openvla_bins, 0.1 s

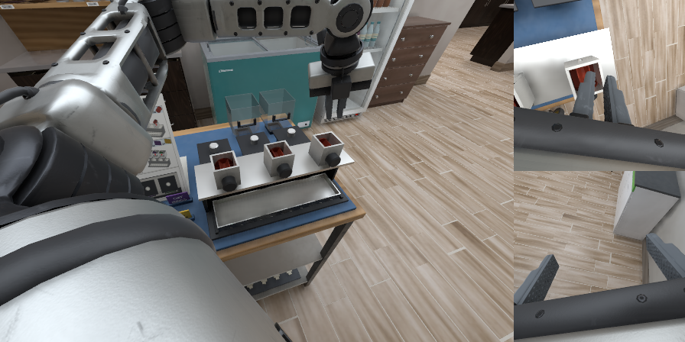R 516 83 -12, 80 16 58, 52 31 -80, 110. L 183 -139 461, 25 49 84, 97 -6 -25, 13. Base. Head 45 46. Camera 511, 0 -70 -72

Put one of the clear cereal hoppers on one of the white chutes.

128 128 128 128 128 128 255 120 120 142 125 121 126 29 128 128 128 128 128
